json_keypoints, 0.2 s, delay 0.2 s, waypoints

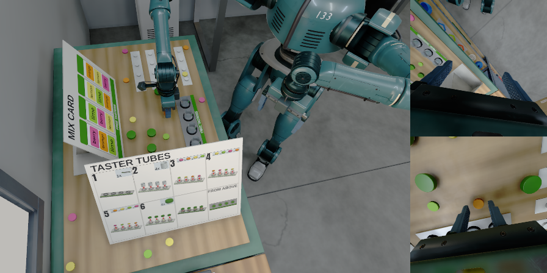R 483 -244 37, 0 0 -100, -64 -77 0, 41. L 396 129 265, 0 0 -100, 0 100 0, 110. Base. Camera 936 207 945, -44 -25 -86, -63 78 9
{"right": {"points": [483.6, -243.2, 157.3, 502.8, -220.3, 37.2, 464.0, -267.2, 37.5]}, "left": {"points": [396.4, 129.2, 385.3, 396.4, 194.2, 265.3, 396.6, 64.2, 265.3]}, "base": [0.0, 0.0, 0.000]}

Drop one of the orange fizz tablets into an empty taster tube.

{"right": {"points": [483.7, -243.1, 143.3, 495.5, -229.1, 23.2, 471.3, -258.3, 23.4]}, "left": {"points": [396.2, 129.2, 385.3, 396.2, 194.1, 265.3, 396.4, 64.1, 265.4]}, "base": [0.3, 0.3, 0.000]}
